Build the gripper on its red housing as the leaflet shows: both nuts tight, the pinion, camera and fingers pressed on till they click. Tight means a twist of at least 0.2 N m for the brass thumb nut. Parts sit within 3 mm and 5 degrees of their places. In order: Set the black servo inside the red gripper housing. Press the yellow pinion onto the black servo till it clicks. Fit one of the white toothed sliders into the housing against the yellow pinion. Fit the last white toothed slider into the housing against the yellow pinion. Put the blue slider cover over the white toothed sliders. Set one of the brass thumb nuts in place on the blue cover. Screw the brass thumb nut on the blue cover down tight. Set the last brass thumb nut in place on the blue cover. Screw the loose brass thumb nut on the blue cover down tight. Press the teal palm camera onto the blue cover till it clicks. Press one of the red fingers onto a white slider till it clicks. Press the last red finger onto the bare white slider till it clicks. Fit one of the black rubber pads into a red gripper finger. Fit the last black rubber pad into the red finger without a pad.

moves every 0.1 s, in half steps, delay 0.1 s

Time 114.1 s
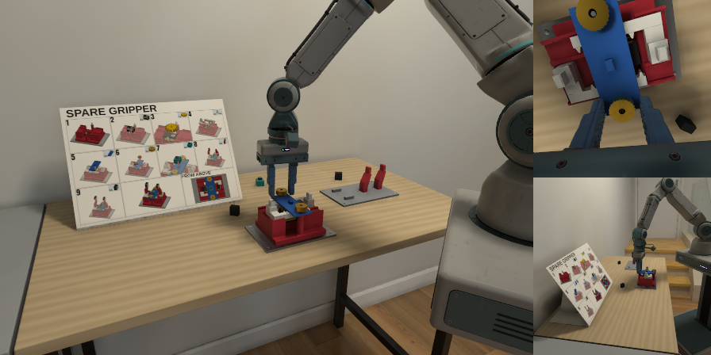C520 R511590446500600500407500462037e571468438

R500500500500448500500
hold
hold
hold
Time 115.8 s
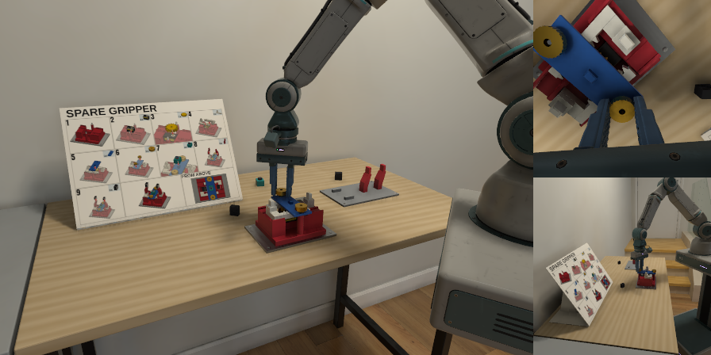C520 R511590446500600500406500533025e566465431

R500500500500622500500
R498500499500624500500
R497500500500624500500
R497500500500622500500
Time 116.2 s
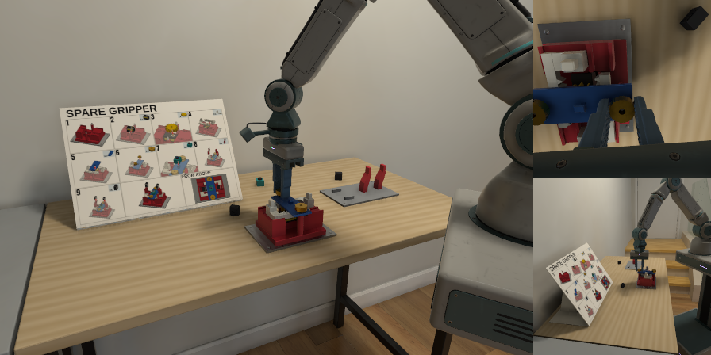C520 R511590446500600500454500589025e561463423

R497500500500622500500
R497500500500624500500
R497500500500624500500
R497500500500622500500
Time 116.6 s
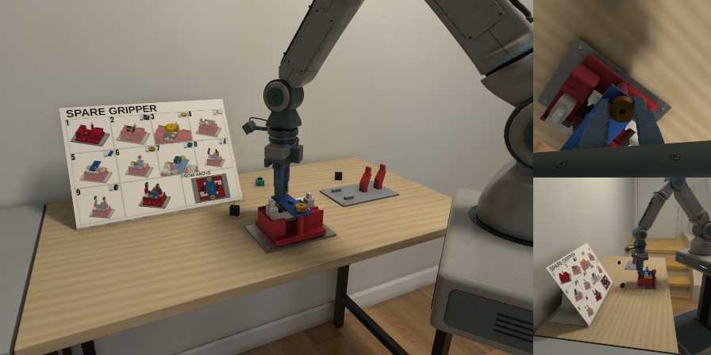C520 R511591446500600500547500588025e556462416

R497500500500622500500
R497500500499622502500
R497500500500624503500
R497500500502624501500
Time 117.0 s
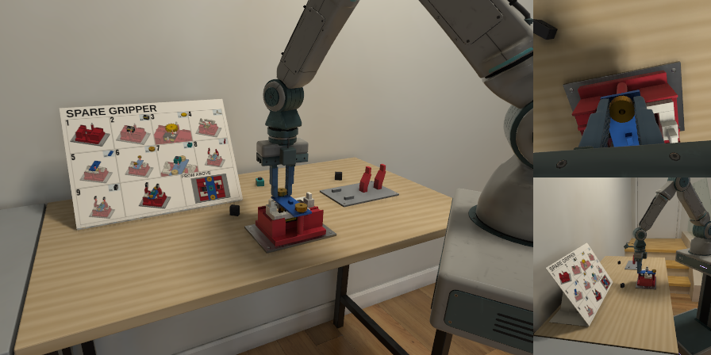C520 R511591446500600500597500523025e551463409

R497500500500624500500
R497500500499622502500
R497500500499622502500
R497498500500622500500
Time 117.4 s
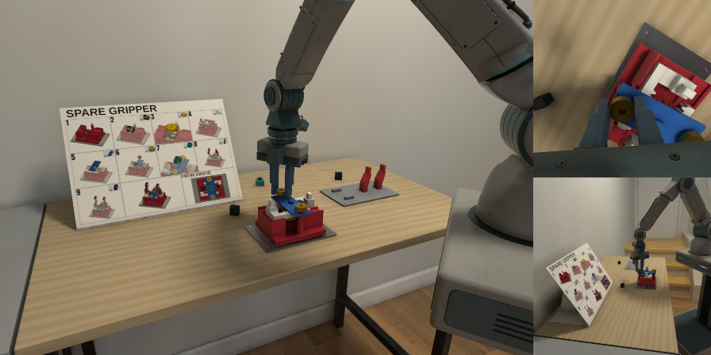C520 R511591446500600500580500441025e545465401

R497498500500624500500
R497498500500616500512
R497498500502576501500
R500500500500522500500
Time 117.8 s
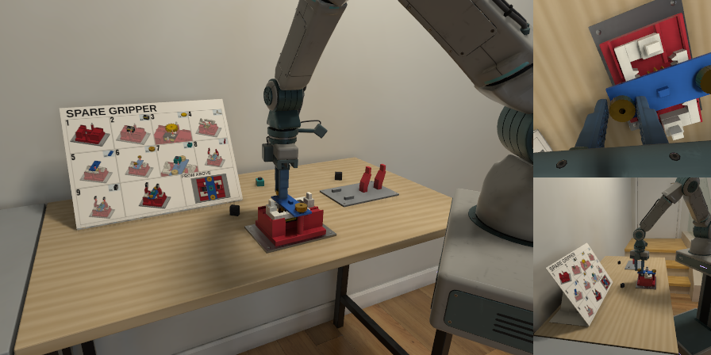C520 R510590446500600500509500400037e540468394

R501502498500456500500
R503502500500408500500
R502500501501382498500
R502500501501376498500
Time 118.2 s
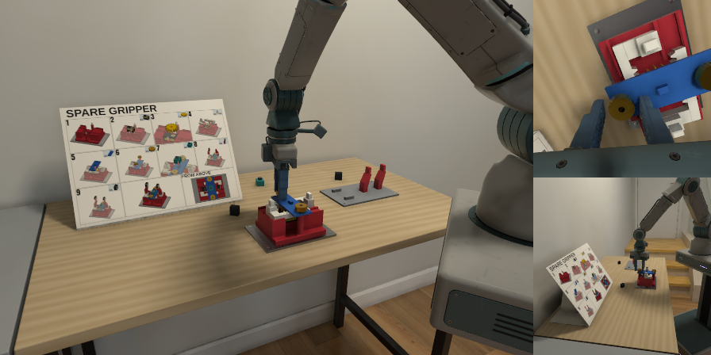C520 R510591446500600500516500401037e541467395

R500500500500376500500
R501500498500376500500
R500500500500378500500
R500500500500378500500
